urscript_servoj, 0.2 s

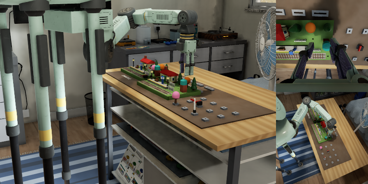R joints -30 107 79 119 70 91 -73, 570 -216 123, 0 0 -100, -30 -95 0, 45. Torso joints 619. Base. Camera -673 -1133 478, 68 67 -29, 70 -71 0
servoj([-0.5292, 1.8659, 1.3755, 2.0768, 1.2232, 1.5940, -1.2754])
rq_move(160)
set_torso([0.619])
set_base([0.000, 0.000, 0.0000])

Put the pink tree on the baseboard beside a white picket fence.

servoj([-0.4509, 1.8884, 1.3731, 2.1850, 1.2008, 1.5467, -1.4476])
